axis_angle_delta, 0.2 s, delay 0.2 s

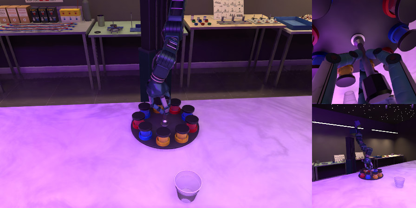R 414 -444 85, 24 17 -96, 77 57 29, 9, tips 0 -12 152, 11 6 152, -11 7 152. Base. Camera 1013 -1057 671, -62 57 -54, 68 73 0

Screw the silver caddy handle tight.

position: 0.1 0.2 0.0; rotation: 0.01 0.00 -1.00 55.1; gripper: 0.0; thumb: 0.0 1.4 -0.8; index: -1.8 -1.1 -1.2; middle: 1.8 -1.0 -1.1
base: 0.0 0.0 0.0
